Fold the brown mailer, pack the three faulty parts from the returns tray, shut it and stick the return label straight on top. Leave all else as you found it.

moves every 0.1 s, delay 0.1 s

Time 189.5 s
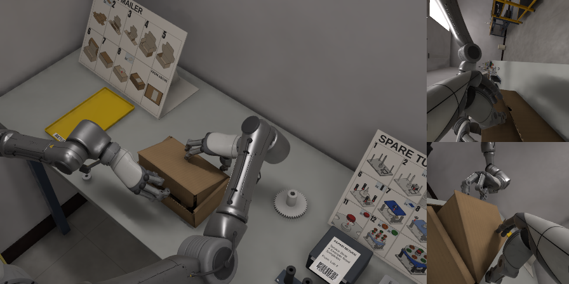C550 R491775463468591526411461525087t510499634i526603636m507602635r489543572e494741369 L462773440568570522455516588029t515471634i525426635m506427635r489457571e333756466

Ri502498500 L494494498t499505501
R499500498499499498500 L486488497
R497502497498498494500 L474482501500499500500
R495504497498496489500i502497500 L466479508499499501500t500502500
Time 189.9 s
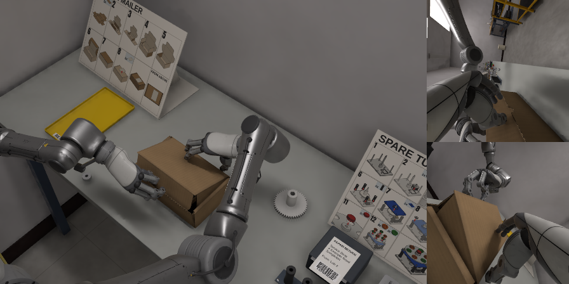C550 R492775462470592524410465524088t510499634i526604635m507602635r489543572e494740370 L455768439568570523454516587033t514476635i525426635m506427635r489457571e327754467

R494507498497496487500 L465481521497497504500t500498499
R495506499497497487500i502496501 L468485532496494507500t501497499e470467515
R497505498498498491500 L471486537495493508500e473464514
R499502498i501497501 L473485538494493509500e476462513
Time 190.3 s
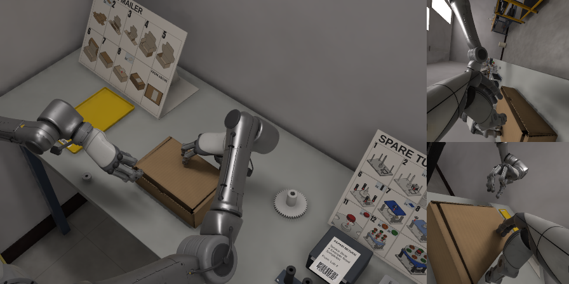C550 R490777462484597520404480521087t510499634i526602636m507602635r489543572e494740370 L440762452560576523446517583031t515473634i525426635m506427635r489457571e313741473

L476483539493491510500
L478482541493490510500
L480481543492490510500
L483480540492490509500
